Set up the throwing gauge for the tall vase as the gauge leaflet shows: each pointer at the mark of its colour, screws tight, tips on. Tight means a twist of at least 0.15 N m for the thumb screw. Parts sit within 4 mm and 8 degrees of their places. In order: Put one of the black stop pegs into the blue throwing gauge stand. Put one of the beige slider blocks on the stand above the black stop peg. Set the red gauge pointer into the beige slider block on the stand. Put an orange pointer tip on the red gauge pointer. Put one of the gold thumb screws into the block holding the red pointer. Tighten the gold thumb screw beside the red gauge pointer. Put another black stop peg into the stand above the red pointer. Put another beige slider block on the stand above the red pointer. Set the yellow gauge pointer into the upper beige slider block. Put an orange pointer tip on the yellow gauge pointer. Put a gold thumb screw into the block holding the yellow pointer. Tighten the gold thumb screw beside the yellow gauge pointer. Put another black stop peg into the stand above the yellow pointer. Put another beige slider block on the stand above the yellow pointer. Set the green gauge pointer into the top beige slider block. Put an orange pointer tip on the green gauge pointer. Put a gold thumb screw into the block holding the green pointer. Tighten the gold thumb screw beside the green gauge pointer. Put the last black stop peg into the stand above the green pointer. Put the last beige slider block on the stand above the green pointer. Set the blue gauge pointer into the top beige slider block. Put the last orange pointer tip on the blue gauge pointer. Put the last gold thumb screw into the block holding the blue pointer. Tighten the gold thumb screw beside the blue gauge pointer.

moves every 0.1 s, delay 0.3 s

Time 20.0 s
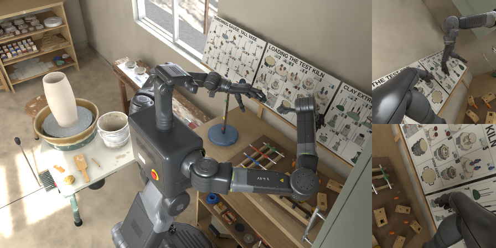C543 R633739500525594478546509588096t515488623i521606624m504606625r487607622l472604602e597720418 L579735544562571468432570524096t515512623i523394624m506394625r490460566l479461560e466736602

hold
hold
hold
hold
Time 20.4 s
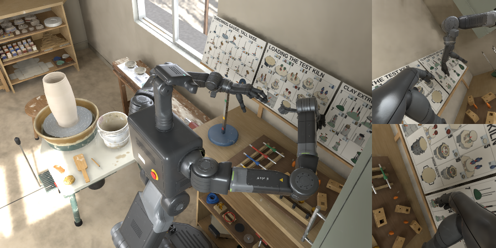C543 R636741500524594477546509588096t515488623i521606624m504606625r487607622l472604602e597721419 L581736545562572468432569523096t515512623i523394624m506394625r490460566l479461560e467736602

L503509491502500502500t500498501i500505501m500502500
L507519480505500504500t500493501i500511501m500508500
L510528470508501505500t500489501i501514501m500512500
L511533465510501506500t500488501i501512500m500512500
